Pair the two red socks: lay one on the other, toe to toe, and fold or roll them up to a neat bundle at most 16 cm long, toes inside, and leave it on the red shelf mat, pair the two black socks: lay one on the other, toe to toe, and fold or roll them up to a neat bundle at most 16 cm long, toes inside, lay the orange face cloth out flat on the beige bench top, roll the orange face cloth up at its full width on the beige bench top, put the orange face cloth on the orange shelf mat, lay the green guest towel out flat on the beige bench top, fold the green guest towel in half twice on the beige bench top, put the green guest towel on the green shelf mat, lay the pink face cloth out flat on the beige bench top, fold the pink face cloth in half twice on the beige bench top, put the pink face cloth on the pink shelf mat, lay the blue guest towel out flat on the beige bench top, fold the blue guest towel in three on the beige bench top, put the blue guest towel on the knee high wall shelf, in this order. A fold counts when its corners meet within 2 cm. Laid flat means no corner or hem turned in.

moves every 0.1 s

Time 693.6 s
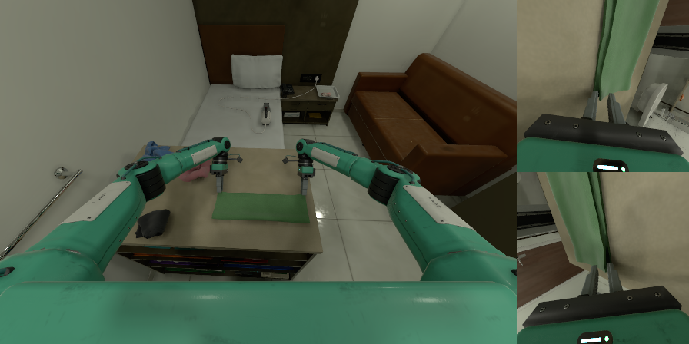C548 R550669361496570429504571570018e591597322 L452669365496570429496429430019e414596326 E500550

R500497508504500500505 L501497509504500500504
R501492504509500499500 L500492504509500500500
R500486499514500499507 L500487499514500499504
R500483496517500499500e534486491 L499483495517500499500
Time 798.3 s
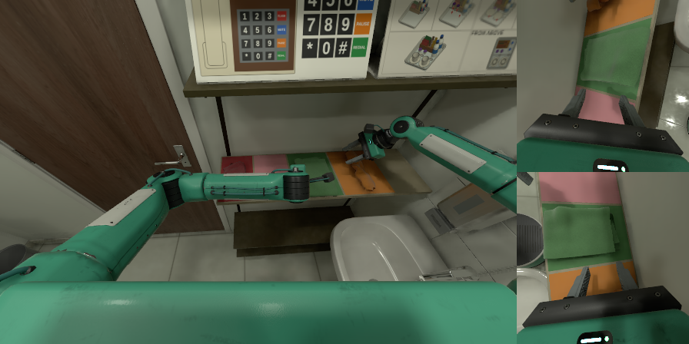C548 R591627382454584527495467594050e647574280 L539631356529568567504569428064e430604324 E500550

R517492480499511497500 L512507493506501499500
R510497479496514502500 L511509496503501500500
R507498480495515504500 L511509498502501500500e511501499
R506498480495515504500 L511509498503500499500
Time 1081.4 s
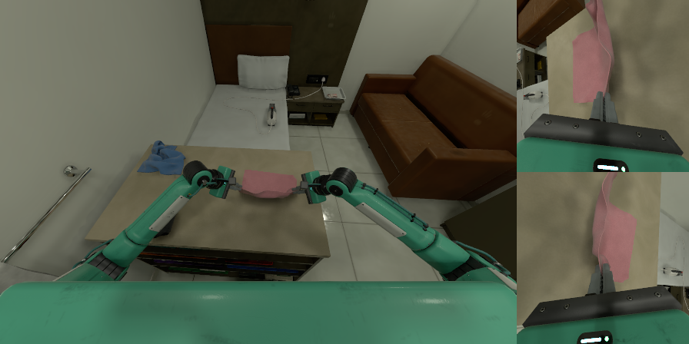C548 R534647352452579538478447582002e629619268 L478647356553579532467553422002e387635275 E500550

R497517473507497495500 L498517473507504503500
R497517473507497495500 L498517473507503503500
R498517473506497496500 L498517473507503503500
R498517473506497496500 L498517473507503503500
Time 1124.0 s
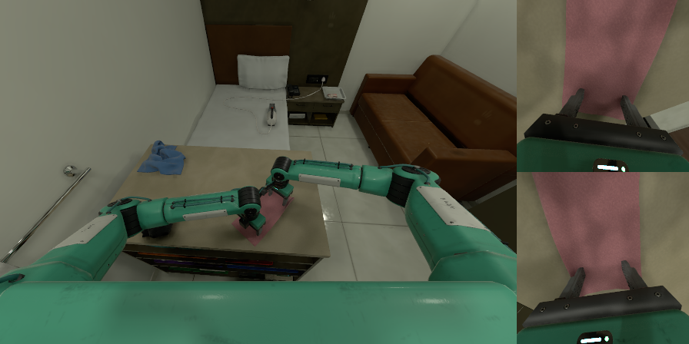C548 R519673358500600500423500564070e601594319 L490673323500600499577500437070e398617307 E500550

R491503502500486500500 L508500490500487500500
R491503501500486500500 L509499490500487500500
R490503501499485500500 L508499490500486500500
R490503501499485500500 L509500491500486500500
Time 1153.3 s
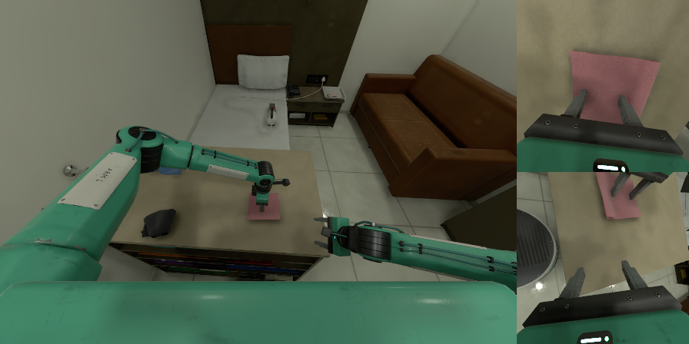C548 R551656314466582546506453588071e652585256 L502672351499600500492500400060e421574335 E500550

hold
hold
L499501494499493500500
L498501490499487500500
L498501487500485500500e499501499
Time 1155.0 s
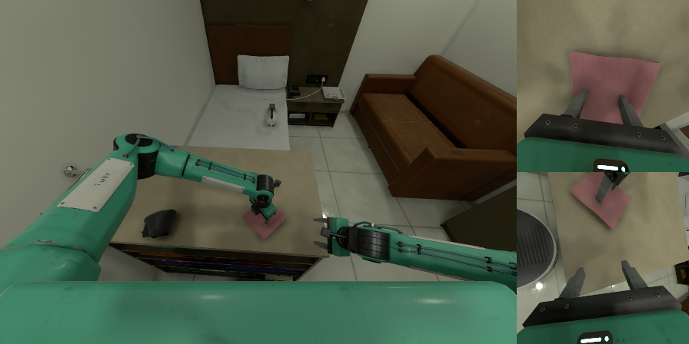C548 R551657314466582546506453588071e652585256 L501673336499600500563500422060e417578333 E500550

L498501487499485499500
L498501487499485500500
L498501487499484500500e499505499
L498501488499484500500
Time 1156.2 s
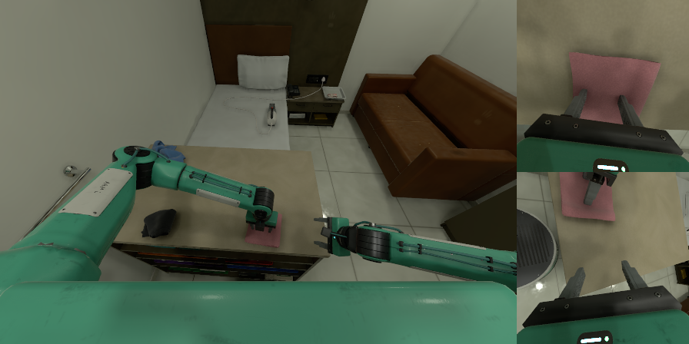C548 R551656314466582546506453588071e652585256 L500673322500600500598500482060e413586330 E500550

L498501488500485499500
L499501492500490500500
hold
L499501498
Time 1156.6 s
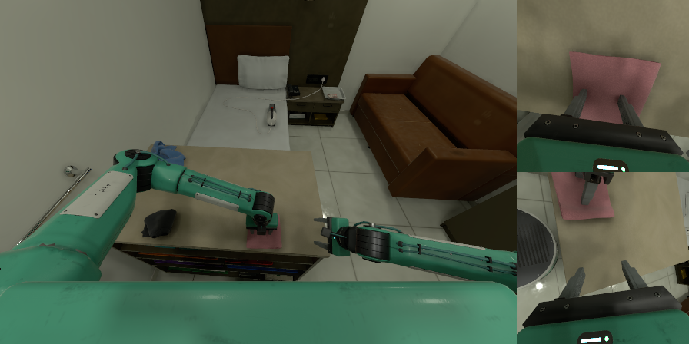C548 R551657314466582546506453588071e652585256 L500673319500600500600500496060e413588330 E500550

L499501498499500499500
hold
hold
L499501495
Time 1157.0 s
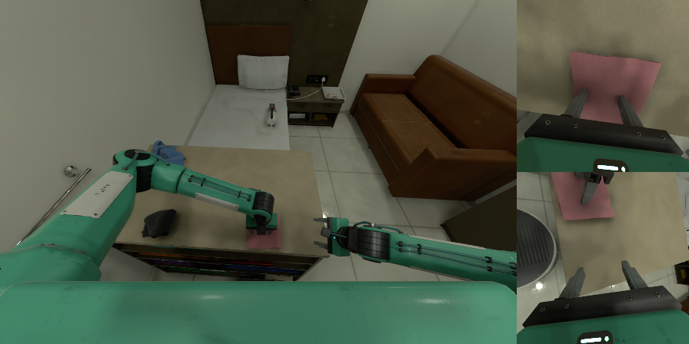C548 R551657314466582546506453588071e652585256 L500673319500600500600500496060e412588330 E500550

L498501492500501499500
L498501490500502499500
L498501490500502500500
L499501491500502500500
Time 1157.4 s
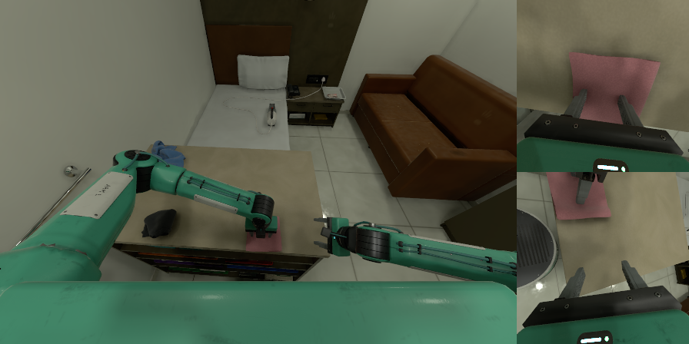C548 R551657314466582546506453588071e652585256 L499673316500600500600500494060e412589329 E500550

L499501491499502499500
L498501490499502499500
L498501490
L499501490500501500500
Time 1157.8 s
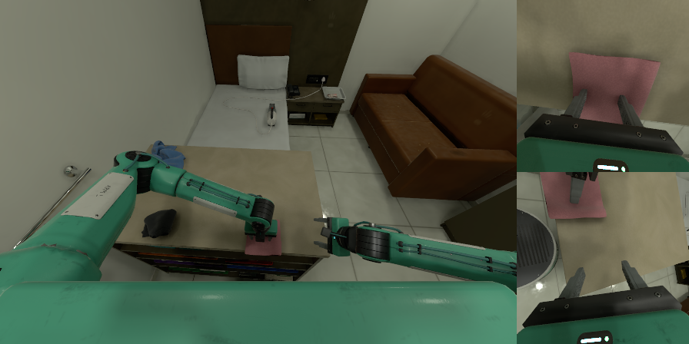C548 R551657314466582546506453588071e652585256 L499673313500600499600500491060e412589329 E500550

L499501490500502500500
hold
hold
hold
hold
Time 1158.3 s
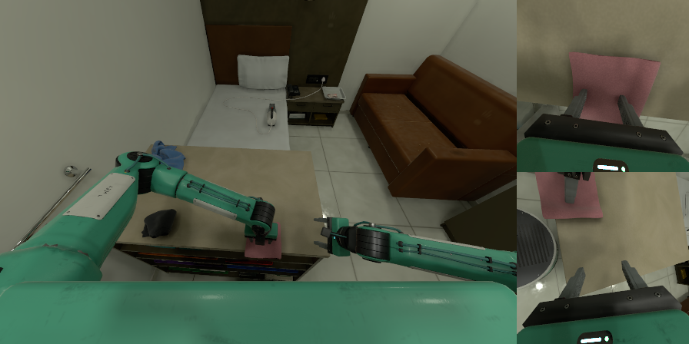C548 R551657314466582546506453588071e652585256 L499673310499600500599501489060e413590329 E500550

R498499499 L499490498e498492503
R497499497 L499480498500501499505e498487505
R495499495 L497482498503506500500e500487505
R493500493501500500500 L495490497507512501500e504489504
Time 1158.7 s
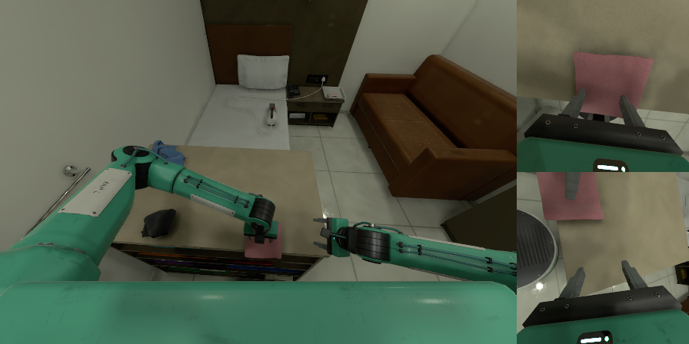C548 R550656313466582546506453588071e652586256 L499667310500600501599500486065e413585331 E500550

R492501493502500500500 L494494497508515502500
R492502492 L495495498508515502500
R491502492501500500500 L495495497508515502500
R491501492501500500500 L494494497509515502500
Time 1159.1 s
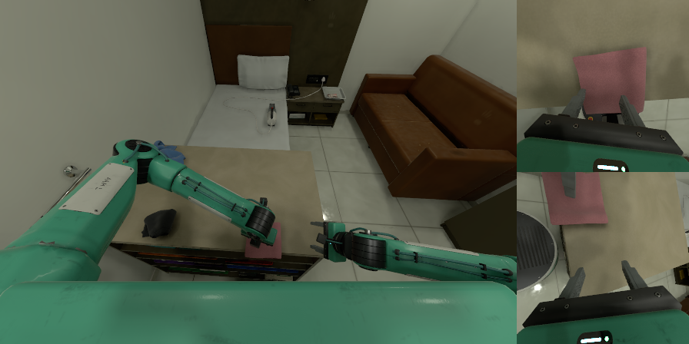C548 R546657310465581548506451587071e651590256 L497665309499599514593506464065e415581332 E500550

R491501492502500499500 L494494497509515502504
R491501493 L494495497508515502500e507488504
R492502493501500500500 L494495497508515502500e507488504
R492502493501500500500 L494494497509515502500e507489504
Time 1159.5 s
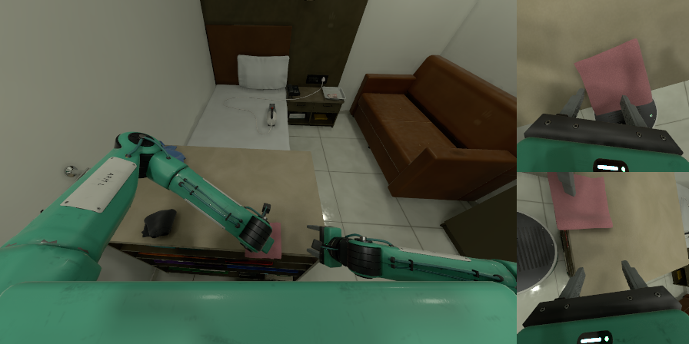C548 R543658307466580549506450586071e649594256 L495663308501596526582515445069e418577334 E500550

R492501492502500500500 L494494497509514502500
R492501492 L495494497508514502500
R492501492501500500500 L495495496508515502500
R491501493502500500500 L494495497508515502504
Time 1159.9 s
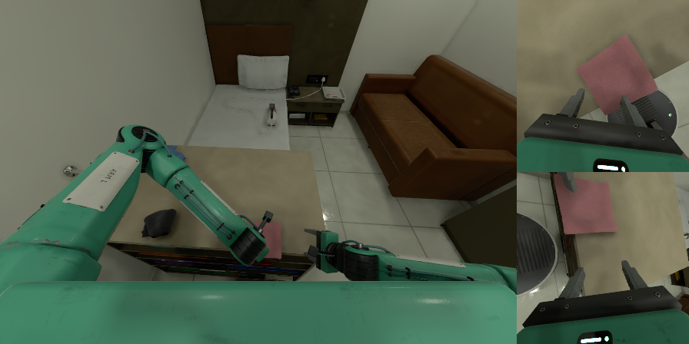C548 R540659304466579551506448585071e647598256 L493660307505592538568525431069e421573335 E500550

R490502493502500499500e494510503 L495497496509515502500e508492503
R489502494503500499500e493512503 L496500494509515502500
R489502495504500500500e493513501 L496501493508515502497e503505500
R489502493503500500500 L496501493508515502500e493513497
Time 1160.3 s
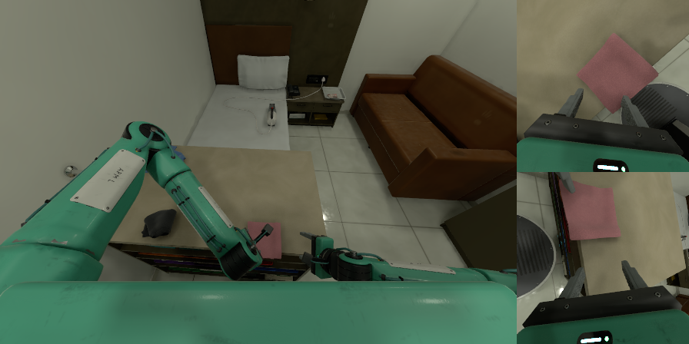C548 R536660302466577554506444583071e644603256 L491660305512587547550536421070e423572336 E500550

R489501493503500500500 L495501493508514501500e490516496
R489501494503500500500 L495501493509514501500e489515496
R489501495504500499500 L496501493509515502500e489515495
R489500494504500499500 L496500493509515502500e488513494
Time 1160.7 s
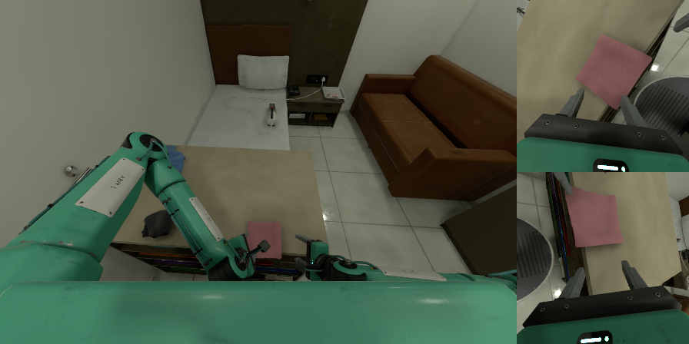C548 R531661300466574558506440580071e641609256 L489661302521581554531547417070e419579334 E500550

R489502493503500500500 L496501493508515502500e486513494
R489501494503500500500 L496501493508515502500e486511495
R489501494503500500500 L496501494509515502500e485510494
R489501494504500500500 L496500494509515502500e484508494
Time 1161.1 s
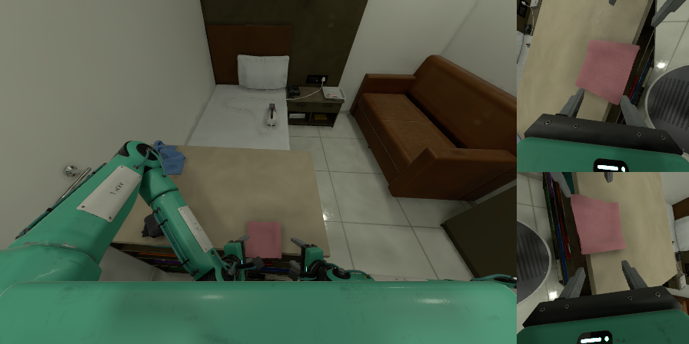C548 R527662298466572561506437577071e637615254 L488661300532575558510558419070e414584331 E500550

R489501494504500499500 L496500493508515501500e483507494
R488502493504500499500 L497502493509514501500e483510493
R484506493507500500500 L499506492511508501500e489525487
R480512492512500499500 L503511491513503500500e495540481
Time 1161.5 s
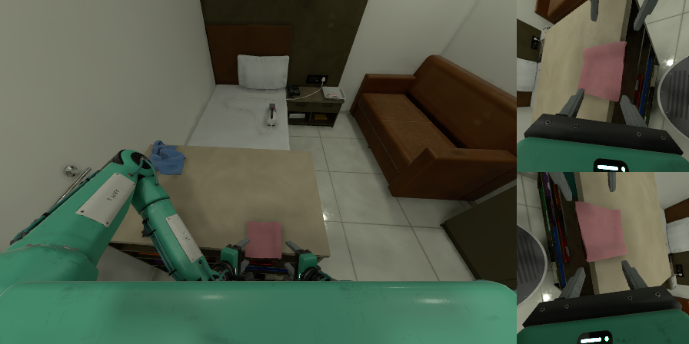C548 R522663295467567567505431572071e632621252 L487663297541567561495569428070e408591327 E500550

R478514490514500499500 L504514490514500499500e498545478
R479515492513500499500 L503515492513500499500e496541476
R487521502510500499500 L502521502510500499500e487531476
R496526512506500500500 L501526512506500499500e480521478
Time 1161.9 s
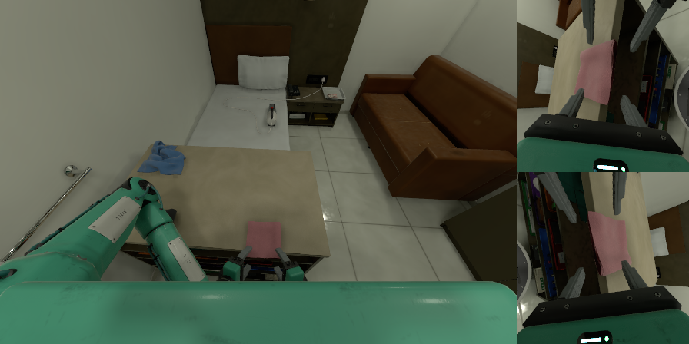C548 R514671294468554578504419558071e623631248 L489670296542555572495581442070e405608318 E500550

R501517511503500500500 L500517511503500499500e486511487
R501506503 L500506504e495503496
Le499500499
hold
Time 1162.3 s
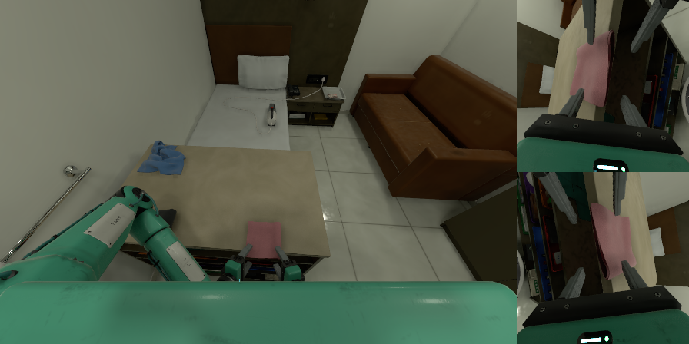C548 R514675296468552579504417556071e623631248 L489675298543552574496583444070e401611314 E500550

hold
R500499500
hold
R501499500
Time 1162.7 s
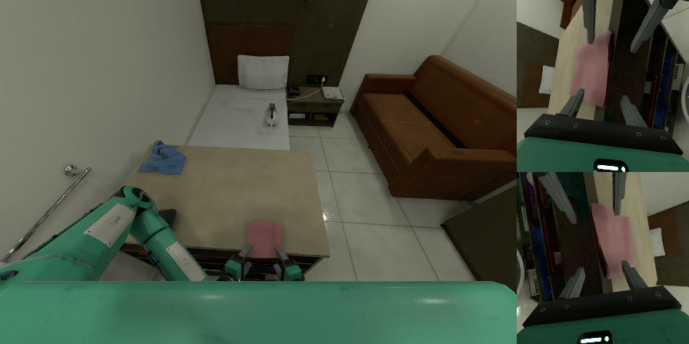C548 R514675297468552579504417556071e623631248 L489675298543552574496583444070e401611314 E500550

L500499499
hold
hold
R500496505500500500482 L500497505500500500482e492499496
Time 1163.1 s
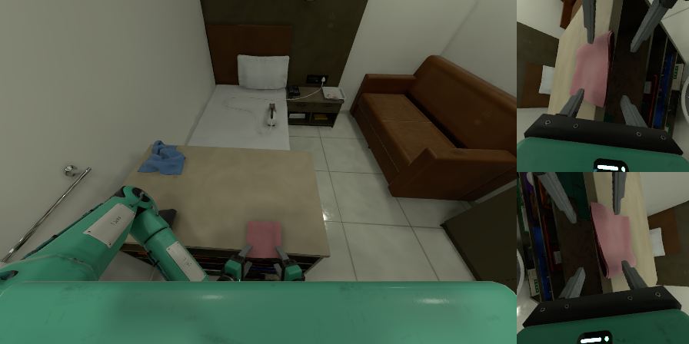C548 R514675297468552579504417556071e623631248 L489675299543552574496583444070e401611314 E500550

R500493510500500500466 L500495509500500500466e484500492
R500492507 L500494505e485502491
R499493500500500500485 L499494499500500500486e489504492
R499494496 L499495496e491504492
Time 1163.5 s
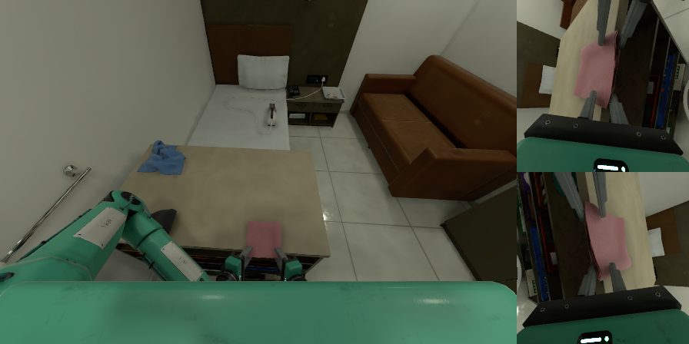C548 R514672299468552579504417556026e623630250 L489672300542553574496582444026e396611311 E500550

R500496496500500500490 L500496497501500500490e492504492
R500497498 L500497498e492504492
R499498498501500500492 L500498498500500500492e492504492
R499499499501500500492 Le492504492
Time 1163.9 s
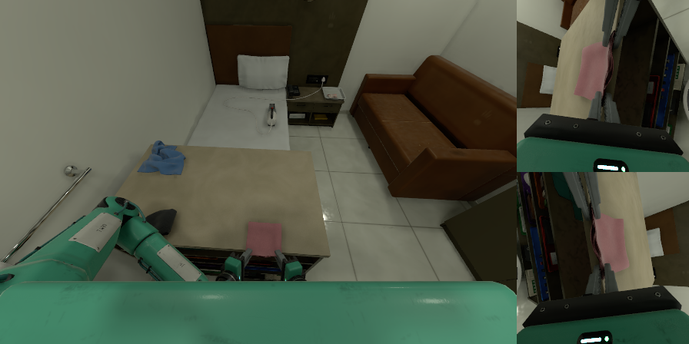C548 R514671299468552579504417556008e623630249 L489672300542553574496583444007e392614307 E500550

R499501499 L500500499500500500503e493504492
Le495503495
L499500499500500500497
hold
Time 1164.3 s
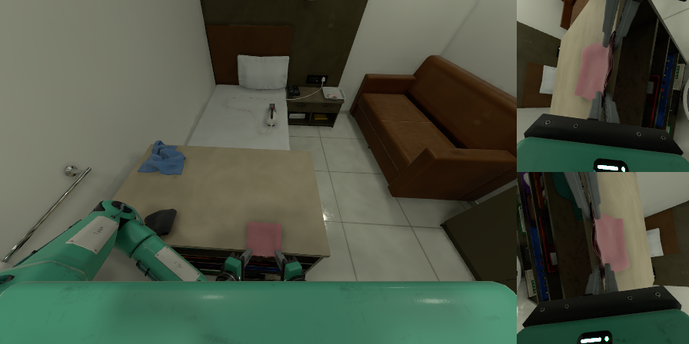C548 R514672299468551580504417555008e623630249 L489672300542553574496583444006e391615305 E500550

hold
Le497501497
R500501499 Le495503494
L500500499500500500490
hold
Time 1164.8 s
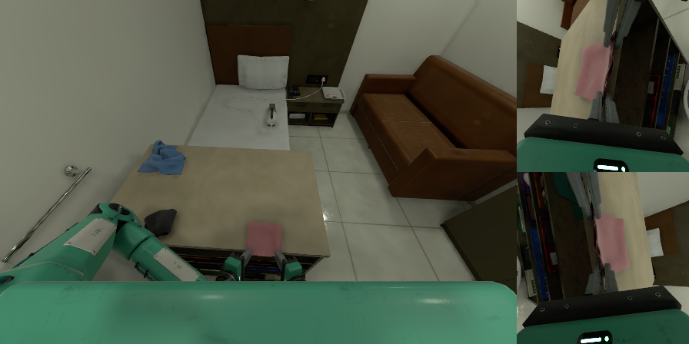C548 R514672299468551580504417555009e623630249 L489672300542552574496583444005e389616303 E500550

hold
hold
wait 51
R500491501 L500491501e492500495
R500483503 L500482502e486500490
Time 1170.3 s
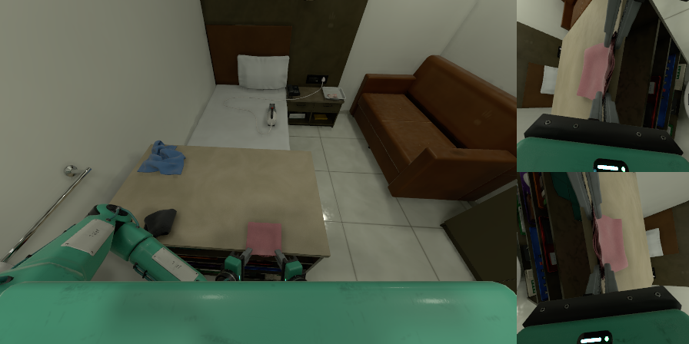C548 R514669299468552580504417555008e623630250 L489669300542553574495583444005e388616302 E500550

R500486503 L499486502e490499493
hold
hold
L500499499
hold
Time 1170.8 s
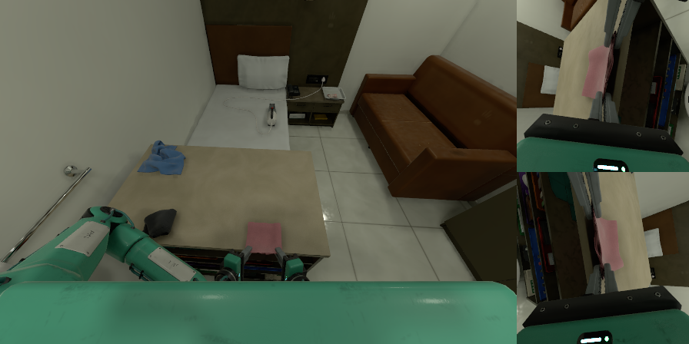C548 R514667300468552579504417556008e624630250 L489667301542553574495583444005e385616301 E500550

R499495499e500496500 L500496499e500496500
R499489499e500489500 L500489499e500489500
R500482499e500482500 L500482499e500482500
R500477499e501479500 L500476499e499478500
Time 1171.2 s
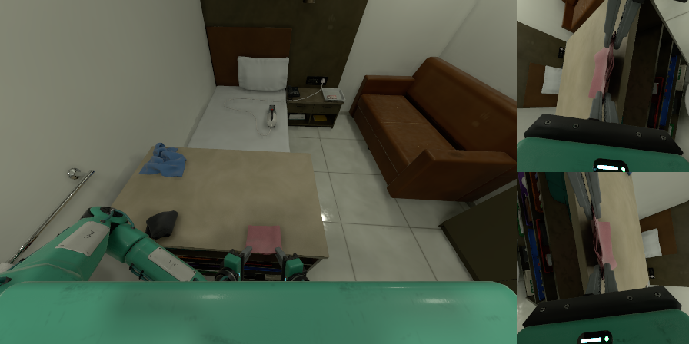C548 R514667300468552579504417556008e624630250 L489666301542553574495583444005e386616300 E500550

R500472499e501478501 L500471499e498477501
R500474499e501479501 L500474499e499478501
R500478499e500479501 L500479499e500479500
R500479499e500479500 L500479500e500478500
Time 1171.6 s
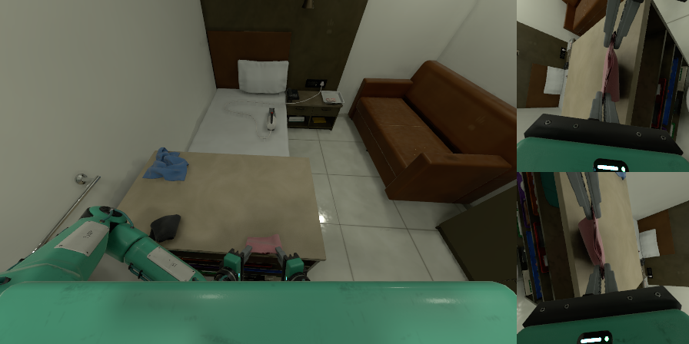C548 R514665300468552579504417556008e624631250 L489665301542553574495582444005e385617301 E500550

R499479499e500479500 L500479499e500478500
R499479499e500479500 L499479499e500478500
R500479499e500479501 L500479499e500478500
R500479499e501478501 L500478499e499478500
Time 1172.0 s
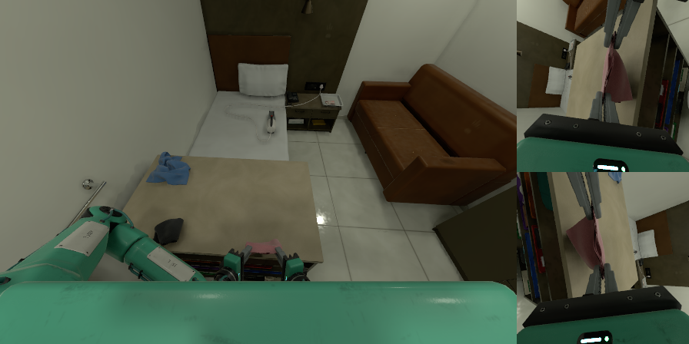C548 R514666300468552579504417556008e624631250 L489665301542553574495583444005e385616301 E500550

R500481499e500478500 L500480499e500479500
R500486499e500481500 L500486499e501482500
hold
hold
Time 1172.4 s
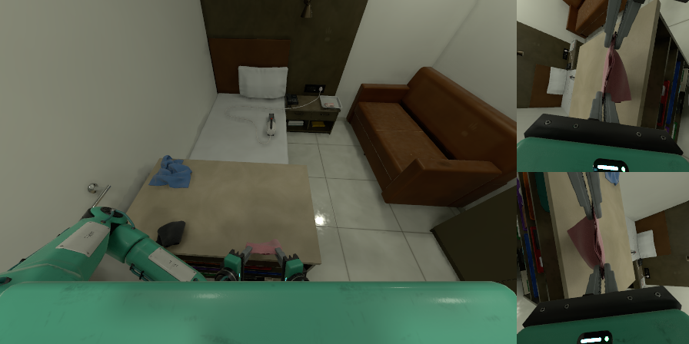C548 R514668300468552579504417556008e624630250 L489667301542553574495583444005e386616301 E500550

hold
hold
hold
hold
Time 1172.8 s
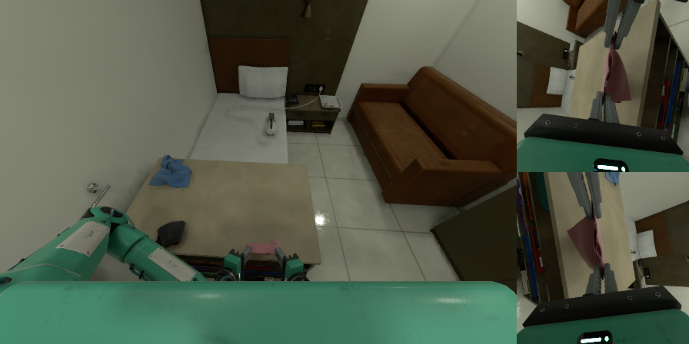C548 R514667300468552579504417556008e624630250 L489667301542553574495583444005e386616300 E500550

hold
R501489512497500500500 L501490512497500500500
R502480525493500500500 L502481525494500500500
R502476531492500501500 L502477530493500500500e493470520
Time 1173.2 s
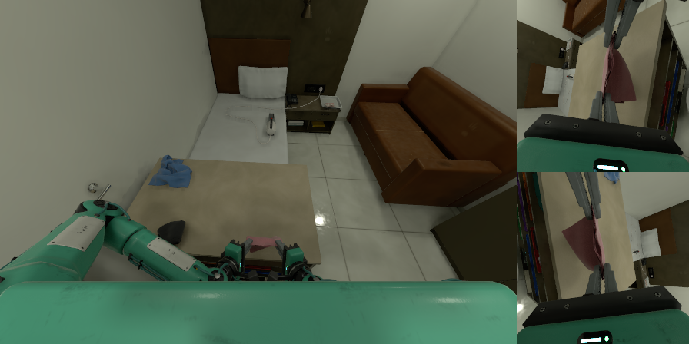C548 R515662307468557576504421561008e625628255 L490662308542557571495579439005e384611304 E500550

R502475530492500501500 L502477529493500500500e494469520
R502475528492500500500 L502476529493500500500e494468518
R502475527493500500500 L502476528493500500500e494468516
R501470525495500500500 L502471525495500500500e495468515
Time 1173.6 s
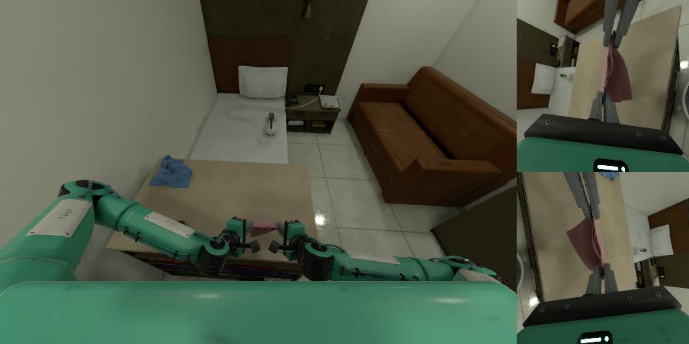C548 R516652319468564569505428569007e625624267 L491652320542564564495572431005e382598311 E500550

R501465523497500500500 L502465523497500500500e496468514
R501463522 L501462522498500500500e496468513
R501463523499500500500 L501462522e496467512
R502463523499500500500 L501463522499500500500
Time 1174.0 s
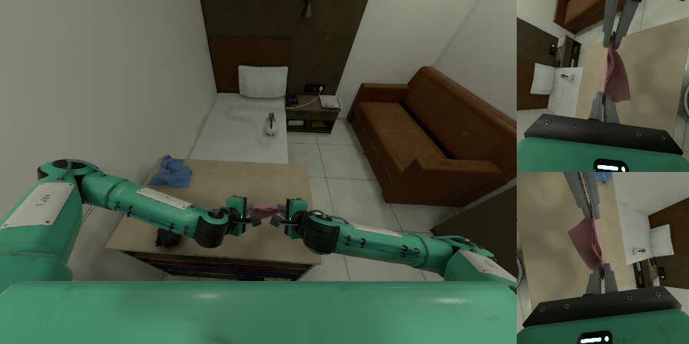C548 R516638328468566568505430571007e625618278 L491638329542566563495571429005e380584316 E500550

R501462522499500501500 L501463522499500500500
R501462519 L502463519
R501461516501500500500 L502462517501500500500e499469507
R500460516e496481526 L501461516e499469505
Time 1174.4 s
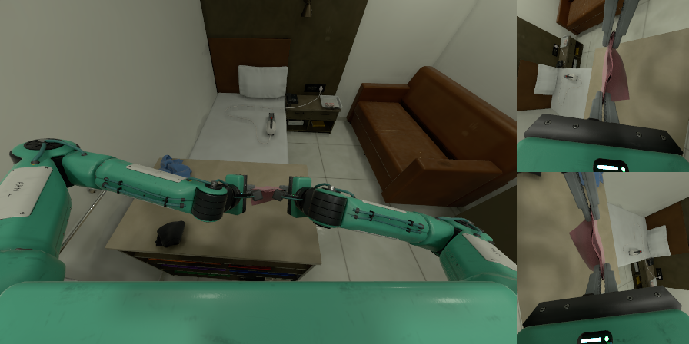C548 R517619337467566567505430571007e624611289 L492620339542566563495570429005e379570319 E500550

R500461516502500500500 L501461516502500500500e498470503
R501461516 L501461516e498471502
R501464514502500500500 L501464515502500500500e498474501
R500477509 L501477509
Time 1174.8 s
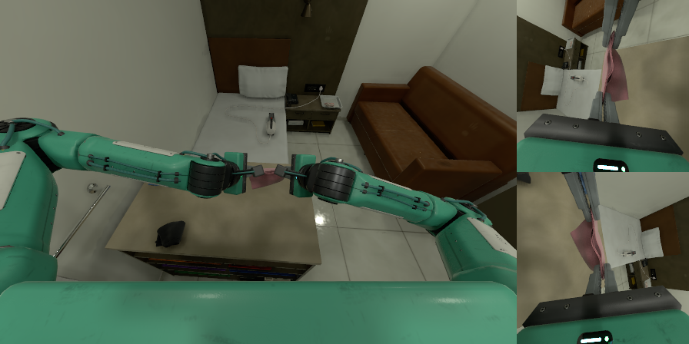C548 R518604344467564569505428569007e622603298 L493605346542564564495572431005e378559320 E500550

hold
R500499499
hold
hold
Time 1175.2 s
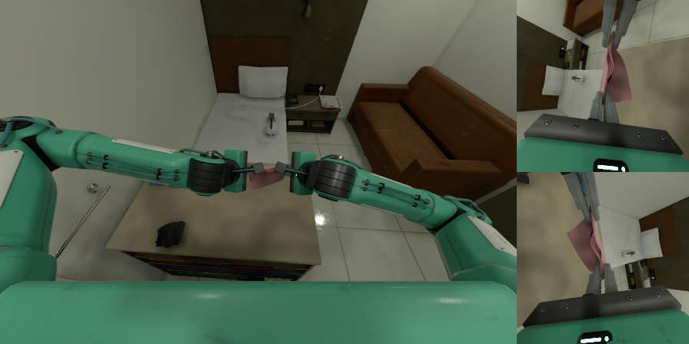C548 R518604345467564569505428569007e622602299 L493604346542564564495572431005e378557321 E500550

hold
R499500498
hold
hold
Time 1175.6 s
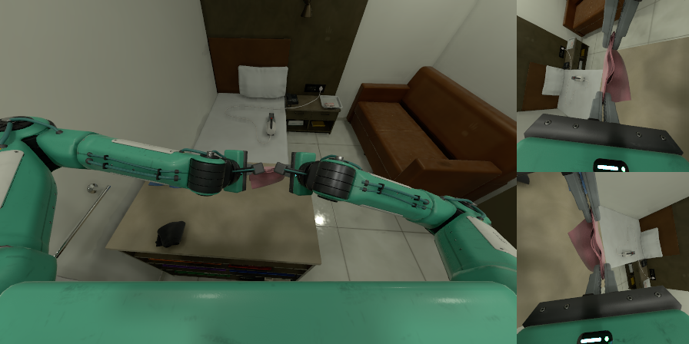C548 R517604345467564569505428569007e621602299 L493605346542564564495572431005e378558320 E500550

R500499498
hold
hold
hold
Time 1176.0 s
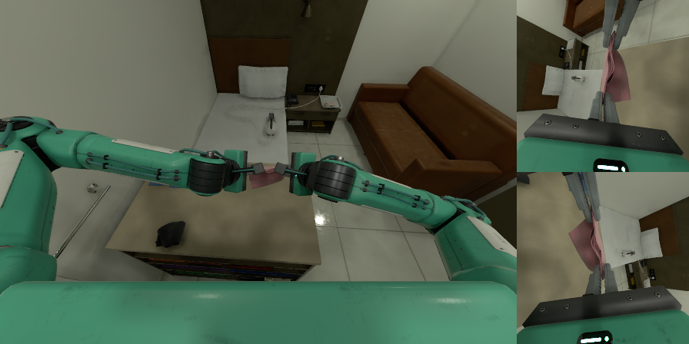C548 R517604344467564569505428569007e621602299 L493605346542564564495572431005e378558320 E500550

hold
hold
B500500497
B499499489
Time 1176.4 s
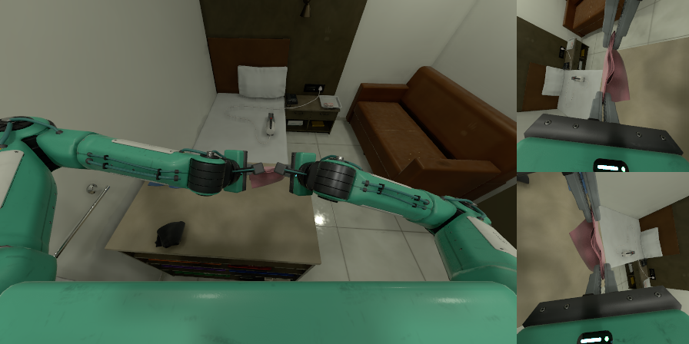C548 R517604344467564569505428569007e621602300 L493605346542564564495572431005e378558320 E500550

B499499479
B499498469
B498497460
L501499499 B497497452
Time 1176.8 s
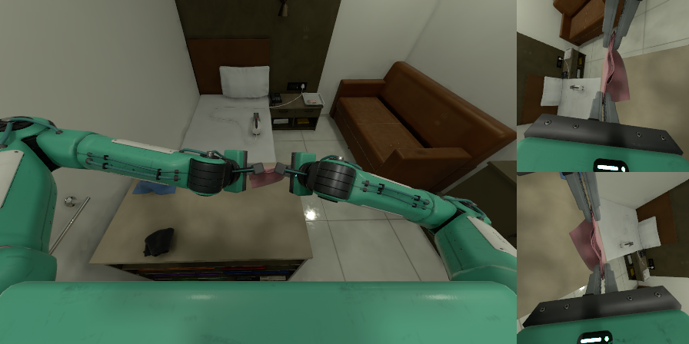C548 R517604344467564569505428569007e620602301 L493605346542564564495572431005e377557318 E500550

B497497444
B497496437
B497495431
B496495426
